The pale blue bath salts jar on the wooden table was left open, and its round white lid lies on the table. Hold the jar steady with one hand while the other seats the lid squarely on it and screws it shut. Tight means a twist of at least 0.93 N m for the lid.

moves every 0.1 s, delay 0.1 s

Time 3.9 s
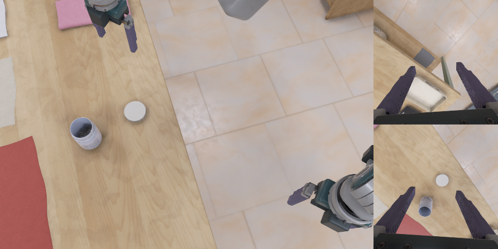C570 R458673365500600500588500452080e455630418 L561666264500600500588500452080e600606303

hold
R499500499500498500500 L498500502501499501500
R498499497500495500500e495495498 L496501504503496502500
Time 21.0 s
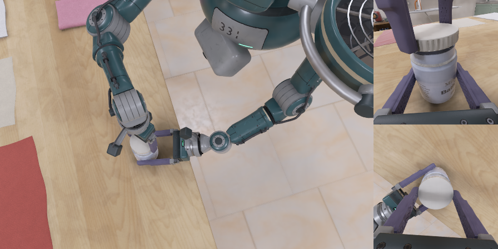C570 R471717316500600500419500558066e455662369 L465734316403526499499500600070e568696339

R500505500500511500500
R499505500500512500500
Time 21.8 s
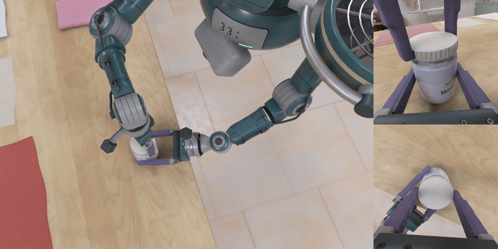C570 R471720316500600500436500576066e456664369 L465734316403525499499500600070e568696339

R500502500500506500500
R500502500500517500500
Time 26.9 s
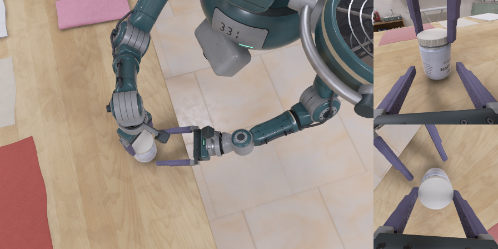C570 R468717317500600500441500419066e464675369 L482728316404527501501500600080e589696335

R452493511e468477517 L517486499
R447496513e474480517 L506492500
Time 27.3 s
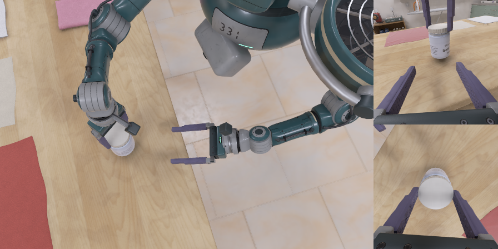C570 R450715321501600500441501419066e452667375 L490722315404526502502500600080e599694333

R452504511 L500500500
R460508509
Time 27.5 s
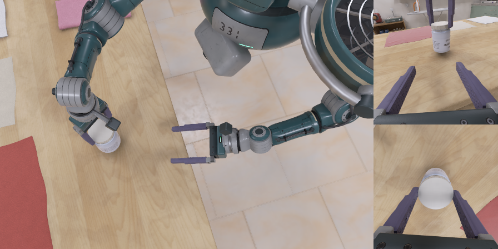C570 R442715323501600500441501419066e450664377 L490722316404526502502500600080e599693333

R471511507
R483511504
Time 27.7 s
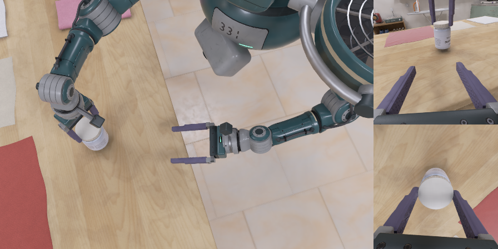C570 R431717325501600500441501419066e449663377 L490722316403526502502500600080e599694333

R493508501
R498504500
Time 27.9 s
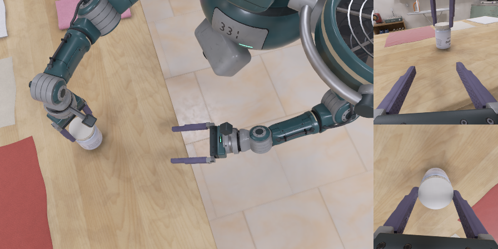C570 R427719326501600500441500419066e449663377 L490722316403526502502500600080e599694333

hold
hold
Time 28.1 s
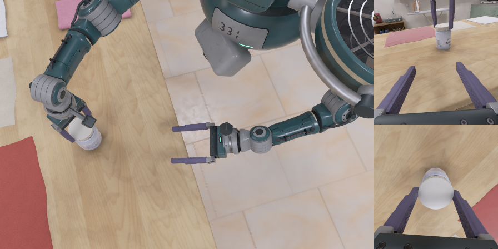C570 R427720326500600500441500419066e449663377 L490722316403526502502500600080e599694333

R500500499
R500501499500500500514
hold
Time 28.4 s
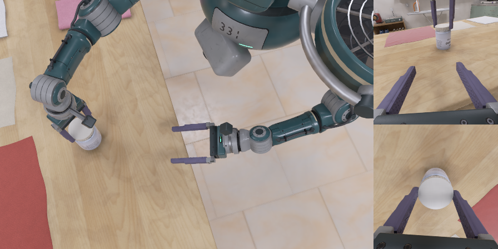C570 R427720326500600500441500419066e449663377 L490722316403526502502500600080e599694333

R500501500
hold
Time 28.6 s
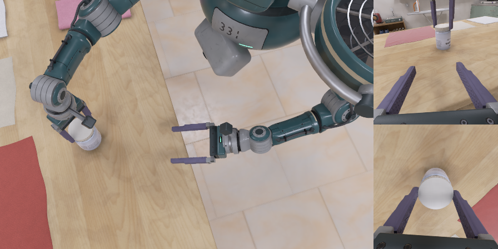C570 R427720326500600500441500419069e449663377 L490722316403526502502500600080e599694333

hold
hold
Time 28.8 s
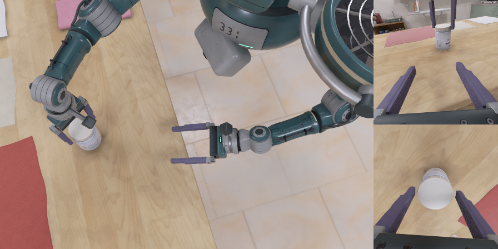C570 R427721326500600500441500419080e449663377 L490722315403526502502500600080e599694333

R500499500
R500493500
R500484500
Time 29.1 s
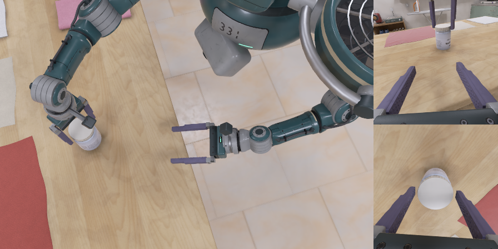C570 R427721326500600500441500419080e449663377 L490722315403526502502500600080e599694333

R500472500
R501462502
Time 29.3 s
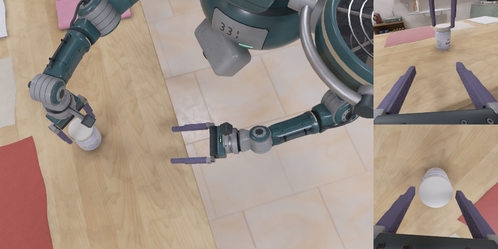C570 R427718326500600500441500419080e448662377 L490722316403526502502500600080e599694333

R505459506
R509462510e491488510
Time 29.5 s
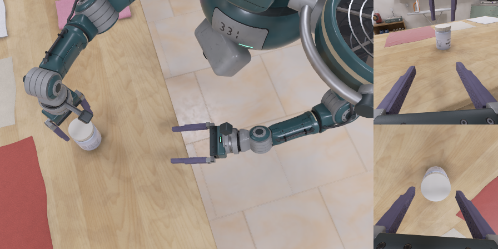C570 R427711326500600500441500419080e447660377 L490722315403526502502500600080e599694333

R512475513e490491514 L500500500
R512488513e491494516
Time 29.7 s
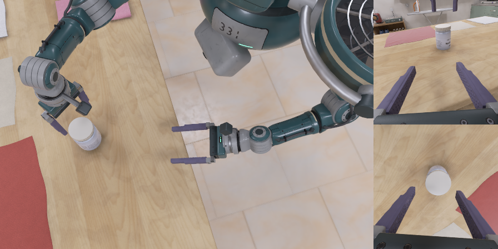C570 R428703328500600500441500419080e446658379 L490722315403526502502500600080e599694333

R508497509
hold
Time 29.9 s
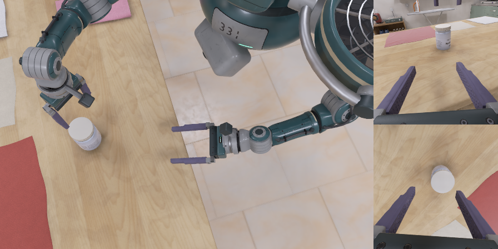C570 R431700331500600500441500419080e444656382 L490722315403526502502500600080e599694333

hold
hold
